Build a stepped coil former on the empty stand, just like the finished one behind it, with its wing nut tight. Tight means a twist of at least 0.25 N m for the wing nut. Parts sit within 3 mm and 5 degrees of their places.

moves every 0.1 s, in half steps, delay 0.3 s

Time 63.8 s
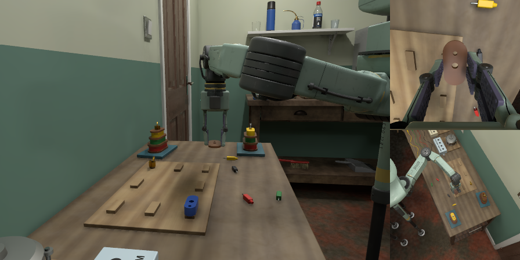C511 R518549465499600500600500493037e533497376

R566478590
R566478590503504499500
R566476588503504499500
R568476589503504499500
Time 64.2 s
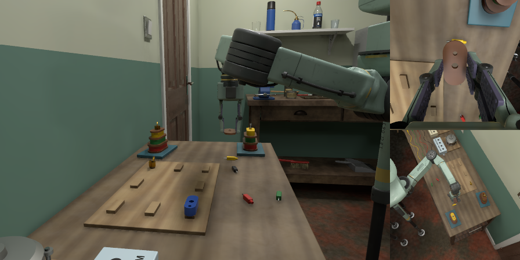C511 R530543481500600499600500490037e528491394

R562482584500504500500
R550494571500504500500
R537506553
R521518528
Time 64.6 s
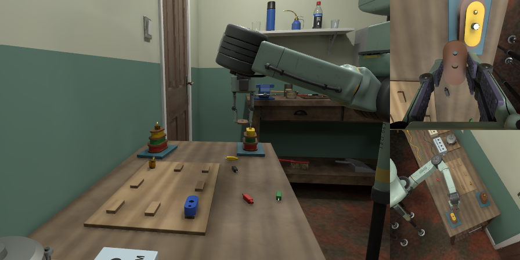C511 R546538502500600500599500487037e527486414

R508520507
R503514499
hold
hold
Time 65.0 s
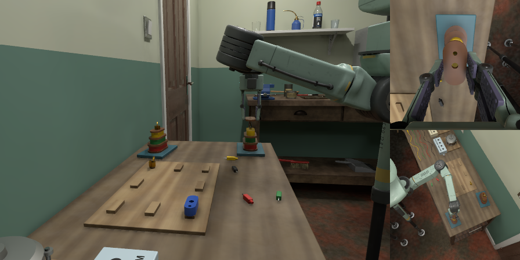C511 R554539513500600499599500485037e528485427

hold
R498502499
R498508499
R499514497
R501518498
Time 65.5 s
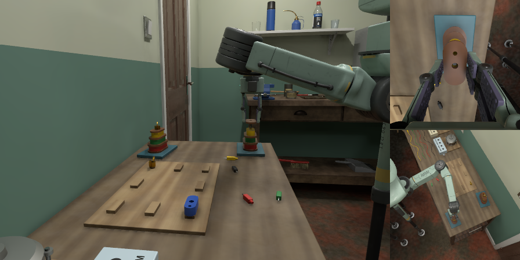C511 R554541513500600500599500485037e528486427

R501514498
hold
R500500500
hold
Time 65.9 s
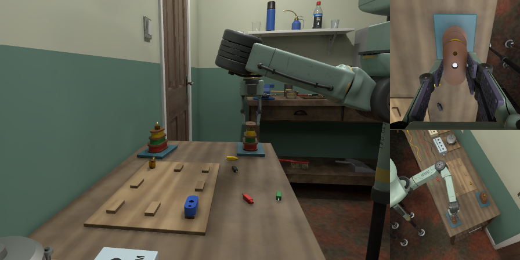C511 R554543513500600500599500485037e528487427

R500500500
R500510500
R500520500
R500522500
R499518502
R500512500
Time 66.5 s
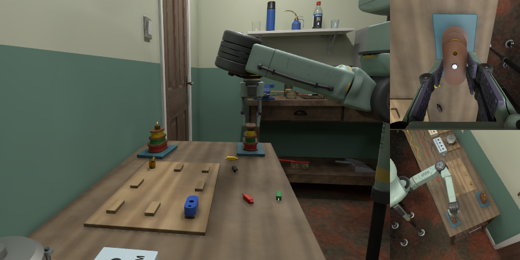C511 R554545513500600500599500485037e527487427

hold
hold
R500508500500500500515
R500508500500500500513
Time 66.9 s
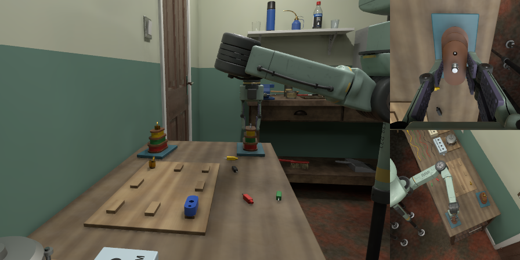C511 R554547513500600500599500485037e527489427

hold
hold
hold
hold
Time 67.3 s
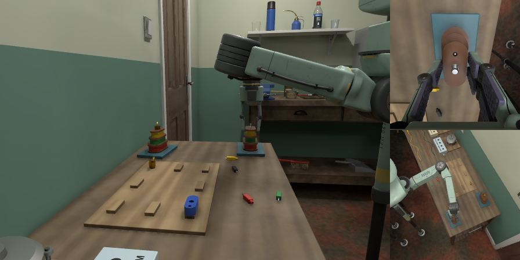C511 R554549513500600500599500485045e527489427

R500492500
R500478500
R488462493
R465450480
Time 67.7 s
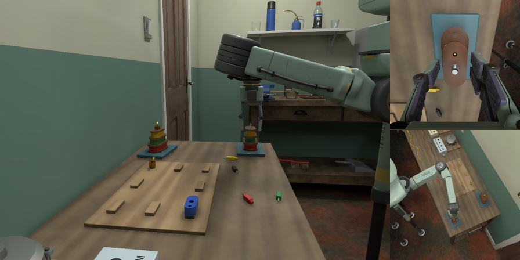C511 R554548513500600500599500485050e527489427

R437458465500500500485
R413480449
R400502442e493522431
R395510440
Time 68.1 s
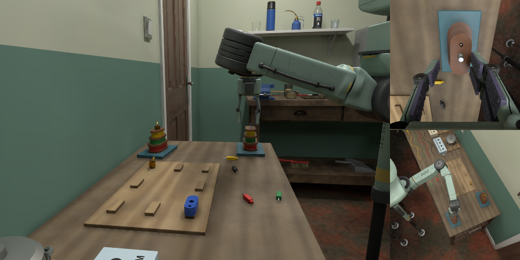C511 R549540510500600500599500485050e527487424

R397510440500502500500
R397510438
R395510438
R393510439
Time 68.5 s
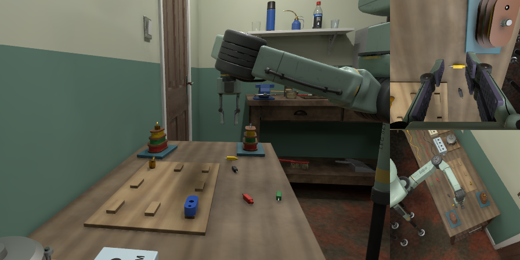C511 R529540499501600500599500485035e526489410

R395510440
R397512438
R397512438
R398514437499502502500
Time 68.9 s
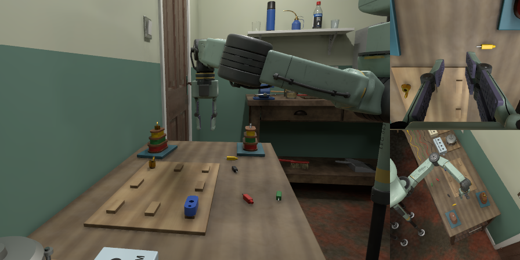C511 R508542486501600500599499484035e527493399

R398514437
R402516443
R411522448
R426532454
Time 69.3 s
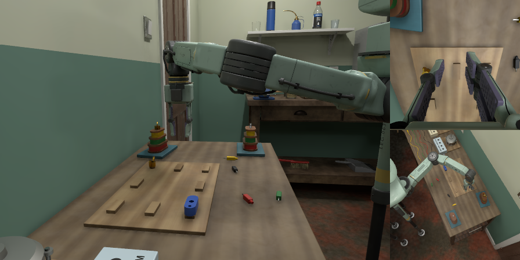C511 R487545473501600500599499483035e527496394

R447536466
R470536484
R489526500
R499514504
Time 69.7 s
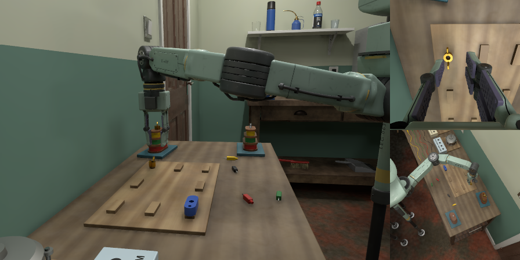C511 R470550462501600500599499483035e527499393

hold
hold
hold
R502510501
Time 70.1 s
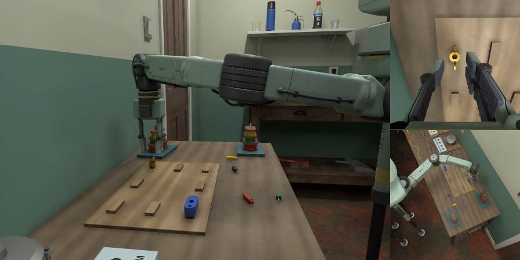C511 R467554462500600500599500483035e526502394

R502524501500498500500
R502540501
R501546503500498500500
R501540503
R499526502
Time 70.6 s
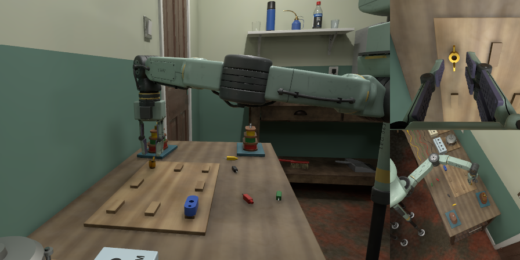C511 R467556462500600500599500484035e526503393

R500514500
hold
hold
hold
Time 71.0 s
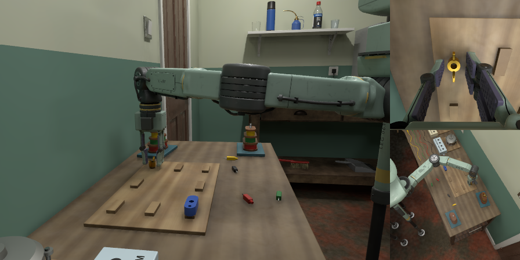C511 R467564462500600500599500485035e526507393

R497500501
R496500500500500500474
hold
hold
hold
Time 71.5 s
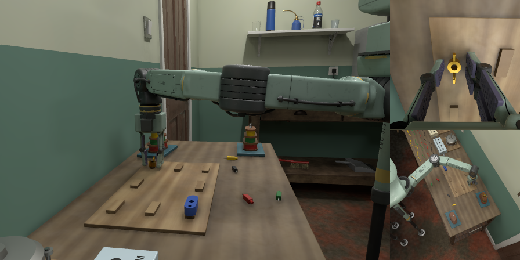C511 R467565462500600500599500485035e526507393

hold
hold
hold
hold
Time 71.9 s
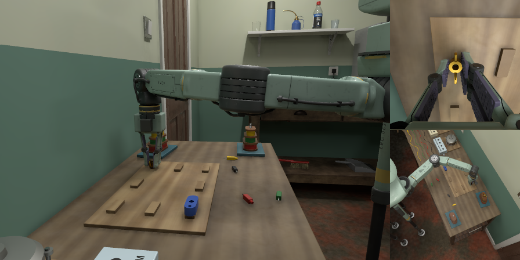C511 R467565462500600500599500485019e526507393

R500498500
R500486500
R502472501
R512452509
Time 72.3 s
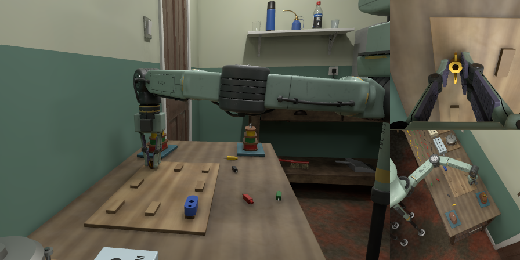C511 R467565462500600500599500485018e526507393

R527438519
R552440533
R575454544
R590470550
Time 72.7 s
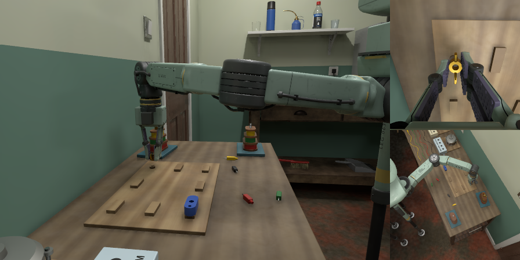C511 R468558463500600500599500485018e526504393

R597476553e501490503
R600480556
R603480560
R600480558
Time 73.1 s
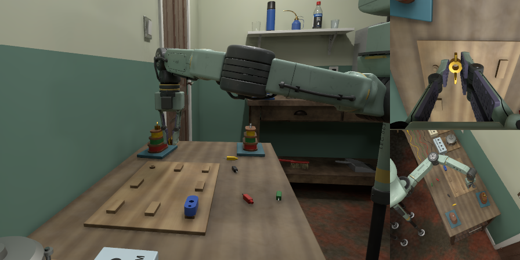C511 R484549472499600500599501485018e527498393

R599478560
R595478559
R595478559
R598480557
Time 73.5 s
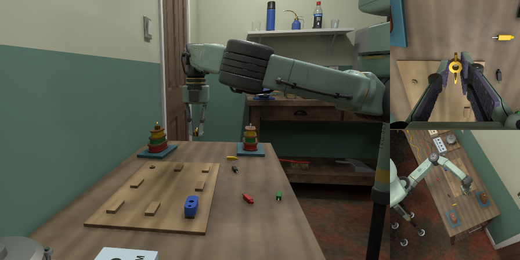C511 R504545484499600500599501485018e527496396

R597480555
R599480556
R598480557
R597482555
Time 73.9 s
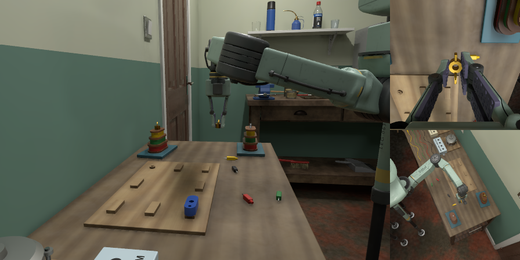C511 R524541495499600500599501485018e526491405

R592486551501502498500
R578496543
R556506533
R532516521
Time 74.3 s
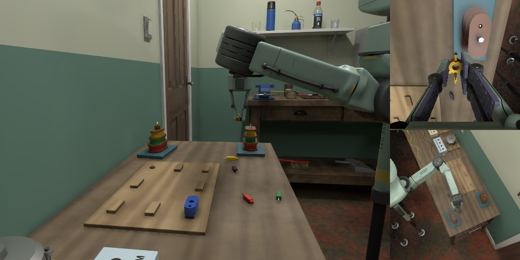C511 R542537506500600500599500485018e527486417

R511518511
R501514503
hold
hold
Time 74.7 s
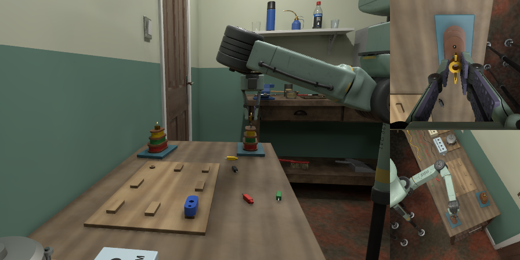C511 R554539513500600500599500484018e528485426

hold
R498504499
R496508500
R496514500
R497516501
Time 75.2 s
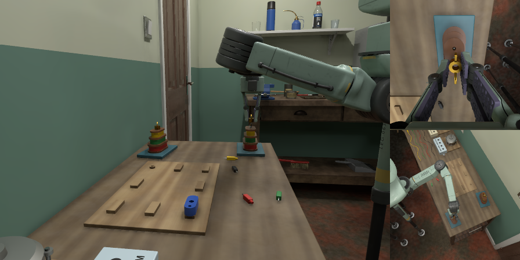C511 R554540513500600500599500484018e528486427

R500512500
hold
hold
hold
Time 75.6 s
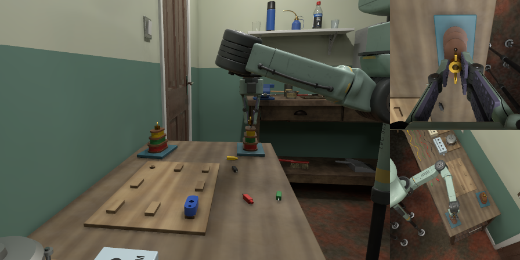C511 R553542513500600500599500484018e528487427

R500506500
R500510500500508500500
R500510500500544500500
R500504500500586500500
R500504500500612500500
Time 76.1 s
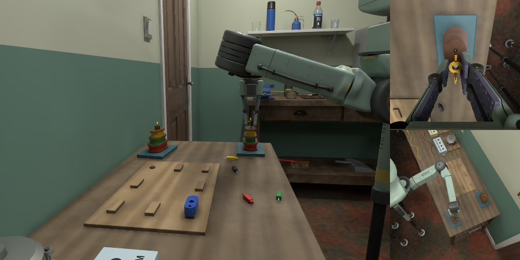C511 R554543513500600500599500484018e527487427

R500504500500618500500
R500504500500616500500
R498504499500608500540e493536506
R498504499500572500540
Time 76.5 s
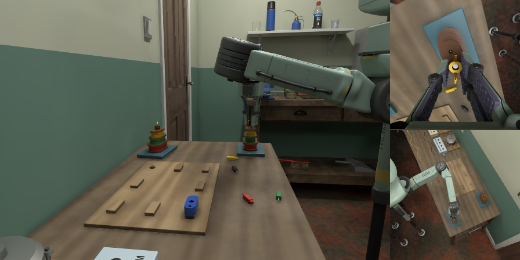C511 R554544513500600500579500439018e526492427

R498504499500530500540
R500500500500506500538
hold
hold
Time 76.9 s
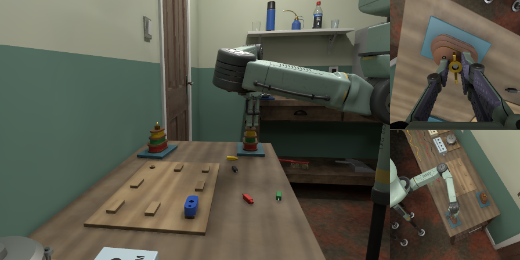C511 R553544513500600500521500402022e525498429

hold
hold
R505500498500498500500
R530500490500490500500
